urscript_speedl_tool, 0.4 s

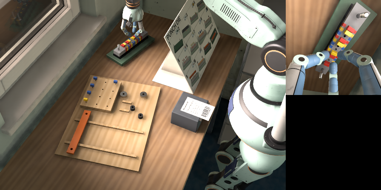R -31 1054 1300, 0 100 -1, -77 1 64, 20, tips 0 -18 146, 15 9 147, -16 9 146. Base. Camera 1149, 1 75 66, 100 -1 0

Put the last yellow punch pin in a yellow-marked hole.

speedl(in_tool([0.200, -0.047, -0.040, 0.01, 0.00, -0.21]), a=5)
rq_move(219)
set_thumb([0.000, 0.000, 0.000])
set_index([0.000, 0.000, 0.000])
set_middle([0.000, 0.000, 0.000])
set_base([0.000, 0.000, 0.000])
